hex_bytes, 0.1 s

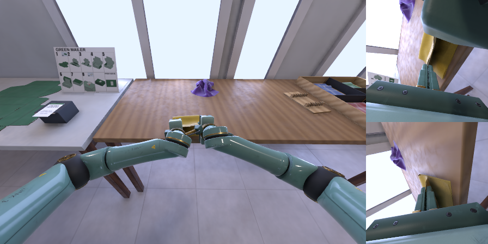R 83 404 430, -10 52 85, 0 86 -52, 2. L -28 403 406, -5 51 86, 9 86 -51, 2. Base. Head 0 42. Camera 450, 0 67 74, 100 0 0

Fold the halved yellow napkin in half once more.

7FF8317F38917F57FBFF880282F7F488880C803FFF800800800800800
